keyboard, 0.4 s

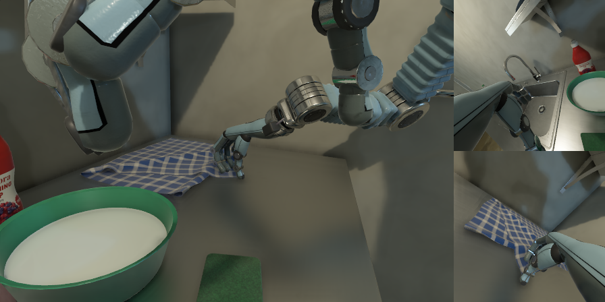R 24 230 589, -1 100 0, -71 -1 70, 35, tips 16 63 127, 25 114 127, 6 115 127, -11 116 122, -28 118 106. L 15 14 125, 0 100 0, 90 0 43, 108, tips 16 -23 126, 25 -155 127, 7 -155 127, -11 -156 122, -28 -156 103. Camera 1157, 1 30 95, 100 -5 0

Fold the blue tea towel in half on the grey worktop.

R> x10 thumb 0 4 -1 index 0 -6 0 middle 0 -6 0 ring 0 -6 0 little 0 -5 0
